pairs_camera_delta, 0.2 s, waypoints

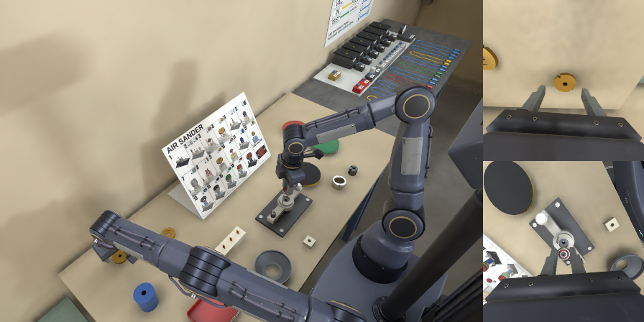R 157 92 1077, 1 70 72, 30 68 -67, 24. L -395 288 1018, -20 52 83, -70 52 -49, 72. Base. Camera 969, -1 -70 -72

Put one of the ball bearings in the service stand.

R: position x=+0 y=+12 z=+13 rotation rx=+0.0 ry=-0.1 rz=+0.1 grip=-10 | L: position x=+0 y=+0 z=+0 rotation rx=+0.0 ry=-0.1 rz=+0.1 | base forward=+0 left=+0 turn_left=+0.0
